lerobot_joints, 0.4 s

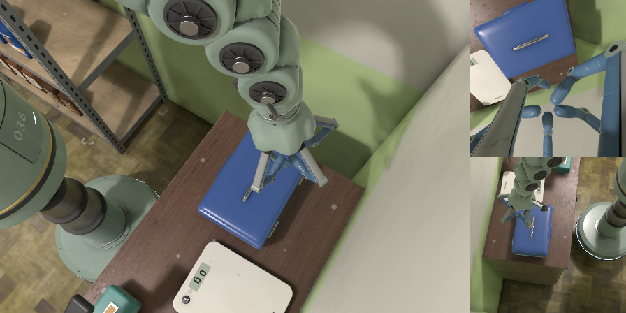R joints 32 21 -13 15 12 15 12, 615 -177 236, 17 -6 -98, 87 -46 18, 9, tips 0 0 192, 15 -5 133, 9 13 133, -9 13 133, -15 -5 133. Torso joints 347. Camera 494 -390 828, 4 39 -92, 98 -20 -4
{"j1.pos": 32.0, "j2.pos": 21.1, "j3.pos": -12.8, "j4.pos": 14.7, "j5.pos": 12.4, "j6.pos": 15.4, "j7.pos": 11.8, "grip.pos": 5, "thumb_x.pos": 0.0, "thumb_y.pos": -0.4, "thumb_z.pos": 191.8, "index_x.pos": 15.3, "index_y.pos": -5.0, "index_z.pos": 132.8, "middle_x.pos": 9.2, "middle_y.pos": 12.6, "middle_z.pos": 133.0, "ring_x.pos": -9.2, "ring_y.pos": 12.6, "ring_z.pos": 133.0, "little_x.pos": -15.3, "little_y.pos": -5.0, "little_z.pos": 132.8, "t1.pos": 347.4}

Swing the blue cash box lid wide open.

{"j1.pos": 30.5, "j2.pos": 21.2, "j3.pos": -11.9, "j4.pos": 15.1, "j5.pos": 14.2, "j6.pos": 17.1, "j7.pos": 13.7, "grip.pos": 5, "thumb_x.pos": 0.0, "thumb_y.pos": -0.1, "thumb_z.pos": 191.2, "index_x.pos": 15.2, "index_y.pos": -5.3, "index_z.pos": 132.8, "middle_x.pos": 9.4, "middle_y.pos": 12.6, "middle_z.pos": 132.7, "ring_x.pos": -9.4, "ring_y.pos": 12.6, "ring_z.pos": 132.8, "little_x.pos": -15.2, "little_y.pos": -5.3, "little_z.pos": 132.8, "t1.pos": 347.4}
